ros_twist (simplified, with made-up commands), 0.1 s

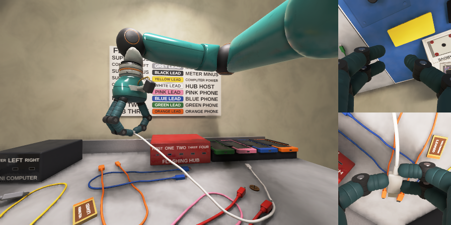R 448 -183 129, 0 0 -100, -20 98 0, 10, tips 0 -15 129, 12 12 130, -12 13 131. L 336 436 234, 19 9 -98, -44 90 0, 24, tips 0 21 146, 12 -20 147, -12 -20 147. Base. Head -42 0. Camera 166 -60 189, 74 -67 0, -67 -74 0

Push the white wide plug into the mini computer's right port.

right_twist: {linear: {x: -0.025, y: -0.068, z: 0.094}, angular: {x: 0.01, y: -0.24, z: -0.18}}
right_gripper: {position: 0.000}
right_thumb: {thumb_x: 0.000, thumb_y: 0.000, thumb_z: 0.000}
right_index: {index_x: 0.000, index_y: 0.000, index_z: 0.000}
right_middle: {middle_x: 0.000, middle_y: 0.000, middle_z: 0.000}
left_twist: {linear: {x: 0.000, y: 0.000, z: 0.000}, angular: {x: 0.00, y: 0.00, z: 0.00}}
left_gripper: {position: 0.024}
left_thumb: {thumb_x: 0.000, thumb_y: 0.000, thumb_z: 0.000}
left_index: {index_x: 0.000, index_y: 0.000, index_z: 0.000}
left_middle: {middle_x: 0.000, middle_y: 0.000, middle_z: 0.000}
cmd_vel: {linear: {x: 0.000, y: 0.000}, angular: {z: 0.00}}
head: {pan: 0.00, tilt: 0.00}
